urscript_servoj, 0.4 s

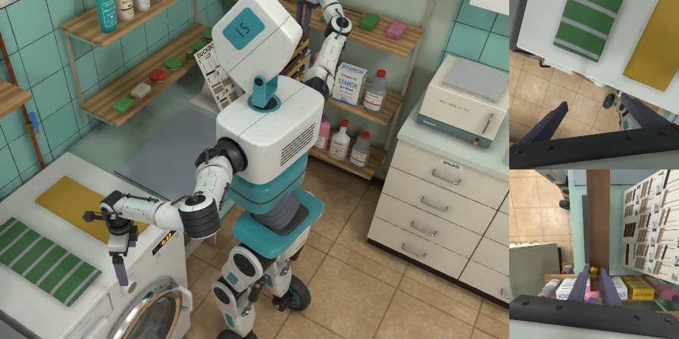R joints 133 69 -114 48 -91 112 -114, 390 -662 1144, 0 0 -100, 100 -2 0, 26. L joints 55 136 -78 130 101 -64 35, 149 518 947, 0 0 -100, 64 -76 -1, 128. Torso joints 385. Base. Camera -671 1008 2254, 43 -57 -71, -77 -64 5
servoj([2.3230, 1.2130, -1.9840, 0.8307, -1.5952, 1.9586, -1.9906]) # right
rq_move(203) # right
servoj([0.9593, 2.3694, -1.3608, 2.2731, 1.7573, -1.1254, 0.6082]) # left
rq_move(0) # left
set_torso([0.385])
set_base([0.000, 0.000, 0.0000])

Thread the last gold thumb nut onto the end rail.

servoj([2.3050, 1.2160, -1.9548, 0.8309, -1.6086, 1.9646, -1.4341]) # right
rq_move(255) # right
servoj([0.9590, 2.3691, -1.3593, 2.2733, 1.7579, -1.1265, 0.6089]) # left
set_base([0.000, 0.000, 0.0005])
